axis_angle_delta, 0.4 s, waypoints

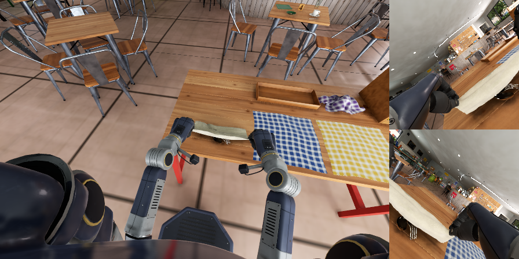R 475 -156 134, 58 11 -81, 79 15 59, 0, tips 12 42 126, 17 50 125, 3 51 127, -12 44 120, -28 49 109. L 476 103 134, 58 -12 -81, -79 16 -59, 0, tips 12 -42 125, 17 -52 126, 3 -51 126, -12 -48 120, -27 -49 109. Base. Head 12 54. Camera 103 14 661, 57 12 -81, 20 -98 0

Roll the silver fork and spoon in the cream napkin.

right position: 4.1 -0.2 3.0; rotation: -0.06 0.23 -0.97 0.2; thumb: 0.5 2.5 -1.0; index: 0.2 -1.4 -0.6; middle: 0.1 -1.0 -0.5; ring: 0.0 0.1 0.1; little: 0.0 0.1 0.0
left position: 4.1 -0.2 3.0; rotation: -0.23 -0.73 0.64 0.1; thumb: 0.6 -2.3 -0.9; index: 0.2 1.5 -0.6; middle: 0.1 0.7 -0.4; ring: 0.0 0.1 0.0; little: 0.0 -0.1 0.0
base: 0.0 0.1 0.0
head: -0.1 0.0
